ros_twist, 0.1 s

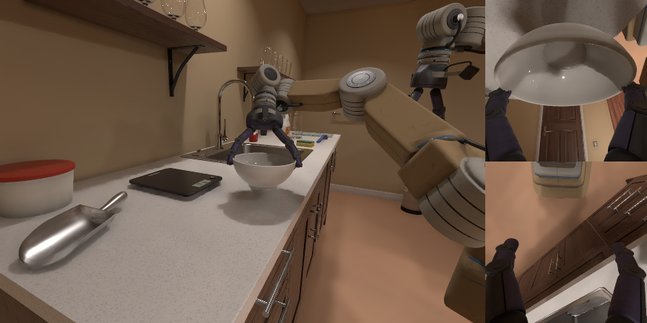R 279 55 1095, 0 0 -100, 0 100 0, 126, tips 0 -74 146, 0 74 147. L 365 437 1010, -52 21 -83, -37 -93 0, 126, tips 0 80 142, 0 -80 142. Camera -121 669 1137, 91 -34 -23, -34 -94 3

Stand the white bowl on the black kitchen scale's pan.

right_twist: {linear: {x: 0.000, y: 0.000, z: 0.000}, angular: {x: 0.00, y: 0.00, z: 0.00}}
right_gripper: {position: 0.126}
right_thumb: {thumb_x: 0.000, thumb_y: 0.000, thumb_z: 0.000}
right_index: {index_x: 0.000, index_y: 0.000, index_z: 0.000}
left_twist: {linear: {x: 0.045, y: 0.111, z: -0.001}, angular: {x: -0.01, y: 0.01, z: -0.45}}
left_gripper: {position: 0.126}
left_thumb: {thumb_x: 0.000, thumb_y: 0.000, thumb_z: 0.000}
left_index: {index_x: 0.000, index_y: 0.000, index_z: 0.000}
